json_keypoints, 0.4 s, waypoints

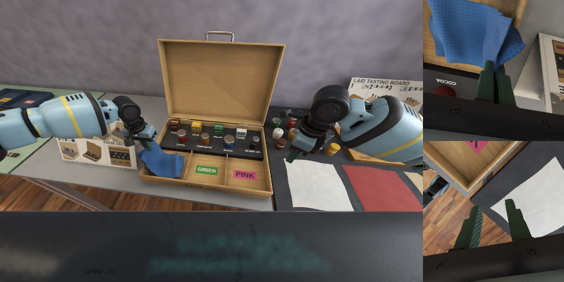R 379 -280 1035, 0 0 -100, 79 -62 0, 33. L 483 281 945, 0 -2 -100, 14 99 -2, 3. Base. Head 0 49. Camera 93 0 1437, 66 0 -75, 0 -100 0
{"right": {"points": [379.6, -279.7, 1155.2, 358.6, -263.9, 1035.1, 400.3, -296.6, 1035.2]}, "left": {"points": [483.7, 283.8, 1065.5, 484.9, 292.5, 945.2, 481.8, 270.0, 945.7]}, "base": [0.0, 0.0, 0.000], "head": [0.002, 0.851]}

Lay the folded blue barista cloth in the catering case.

{"right": {"points": [379.5, -279.5, 1155.1, 358.5, -263.9, 1035.1, 400.2, -296.5, 1035.2]}, "left": {"points": [485.1, 292.2, 1056.3, 486.3, 301.5, 936.2, 483.5, 281.7, 936.3]}, "base": [-0.1, -0.2, 0.000]}
